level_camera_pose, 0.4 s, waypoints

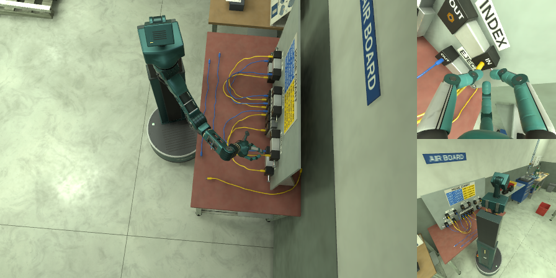R 345 1844 503, 90 42 -10, 12 -46 -88, 17, tips 0 -17 153, 14 8 152, -15 8 153. Base. Camera 2122, 3 95 30, 100 -3 0
R586961376590542490512454412017t500500500i500500500m500500500 B500500500

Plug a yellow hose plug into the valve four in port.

R563952365575549455476457413017m501500500
